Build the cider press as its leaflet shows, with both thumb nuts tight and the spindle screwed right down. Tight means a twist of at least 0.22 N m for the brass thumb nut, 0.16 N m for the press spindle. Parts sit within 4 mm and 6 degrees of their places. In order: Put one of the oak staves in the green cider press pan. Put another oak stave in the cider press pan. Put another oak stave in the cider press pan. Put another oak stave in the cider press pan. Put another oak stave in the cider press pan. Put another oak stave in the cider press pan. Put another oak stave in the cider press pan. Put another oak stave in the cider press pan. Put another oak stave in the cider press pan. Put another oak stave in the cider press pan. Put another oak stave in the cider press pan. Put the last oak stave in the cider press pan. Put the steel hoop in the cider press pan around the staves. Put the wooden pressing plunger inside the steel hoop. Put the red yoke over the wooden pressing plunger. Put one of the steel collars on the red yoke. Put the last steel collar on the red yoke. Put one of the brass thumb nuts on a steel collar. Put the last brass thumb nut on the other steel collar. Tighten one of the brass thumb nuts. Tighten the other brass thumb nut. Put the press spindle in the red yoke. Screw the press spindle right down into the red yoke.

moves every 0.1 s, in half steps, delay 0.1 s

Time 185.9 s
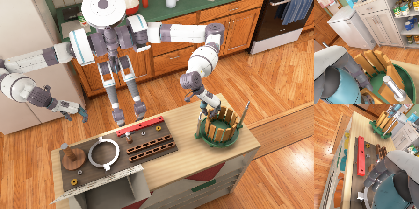C551 R371760441500600500600500501060t521518653i530598655m506598654e252717500 L559761445503600500403502524007t521456653i529429655m506429655e576711557

L496510501
L498510501
L498510501
L499512502
L499516502
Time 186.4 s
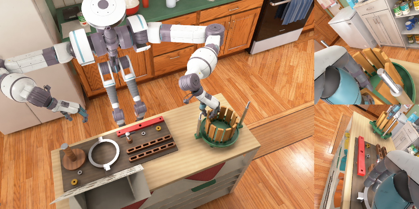C551 R371760441500600500600500501060t521518653i530598655m506598654e252717500 L558764445504600501403503524007t521456653i529429655m506429655e576712557

L501520502
L501520502
L501522502
L500520500
hold
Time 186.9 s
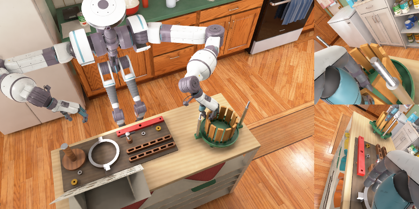C551 R371760441500600500600500501060t521518653i530598655m506598654e252717500 L558769445504600501403503524007t521456653i529429655m506429655e576714557

L500504500
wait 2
L502504501t501493498i500505499m500503499
Lt500501500i500501500m500501500
Li500499500m500499500
hold
